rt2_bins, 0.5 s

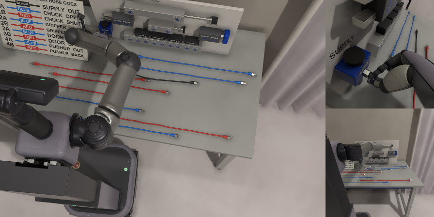R 573 -65 892, 54 8 -84, -12 -98 -17, 1, tips 16 30 104, 14 49 105, 6 38 53, -9 36 46. Base. Camera -179 -425 2281, 30 4 -95, 9 -100 -2

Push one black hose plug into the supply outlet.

0 127 128 128 128 128 128 255 127 127 128 128 128 128 128 128 128 128 128 128 128 128 128
